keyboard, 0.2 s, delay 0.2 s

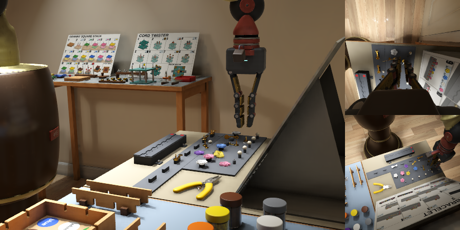R 179 227 1004, 0 100 0, 94 0 -33, 10. Camera 287, 0 21 98, 100 2 0

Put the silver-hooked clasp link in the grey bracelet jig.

> d1 f3 s1
